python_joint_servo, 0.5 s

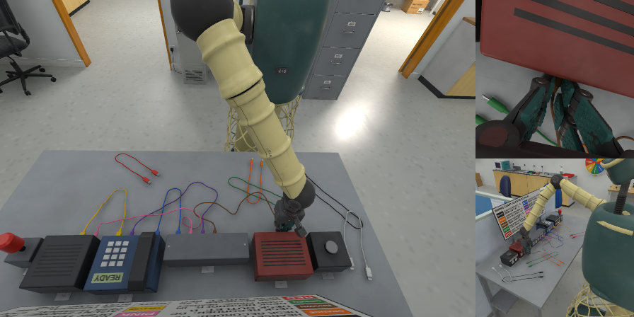R joints 114 8 31 98 -60 -37 60, 727 -25 863, 0 0 -100, 1 -100 0, 11. Torso joints 735. Base. Camera 1024 -234 1593, -64 7 -77, 3 100 6
arm.servo_j([1.991, 0.141, 0.544, 1.706, -1.040, -0.647, 1.048])
arm.gripper.move(0.011)
torso.move(0.735)
base.move(0.000, 0.000, 0.000)

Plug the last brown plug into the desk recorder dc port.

arm.servo_j([1.983, 0.142, 0.546, 1.684, -1.037, -0.653, 1.037])
arm.gripper.move(0.000)
